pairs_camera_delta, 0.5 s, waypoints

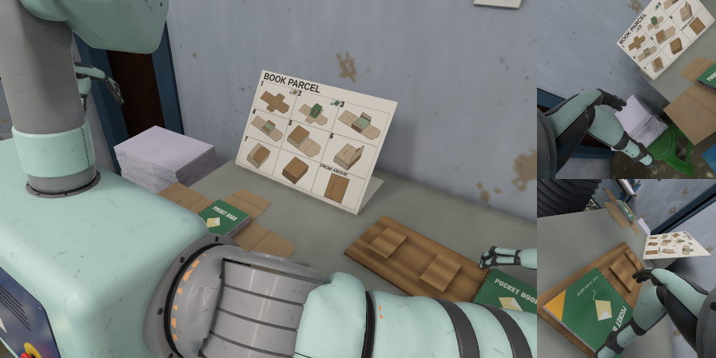R 456 196 637, 5 77 64, -71 -42 56, 81, tips 13 -27 93, 18 105 94, 4 106 95. L -385 -166 811, 0 82 58, -56 48 -68, 81, tips 13 10 103, 18 -89 104, 3 -89 105. Base. Camera 1433, 0 -82 -58

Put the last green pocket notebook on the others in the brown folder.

R: position x=+0 y=+39 z=+31 rotation rx=-0.1 ry=+0.2 rz=-0.3 thumb thumb_x=+0 thumb_y=-1 thumb_z=+0 middle middle_x=+0 middle_y=+1 middle_z=+0 | L: position x=+1 y=+0 z=+0 rotation rx=+0.0 ry=+0.0 rz=+0.0 | base forward=+0 left=+0 turn_left=+0.0
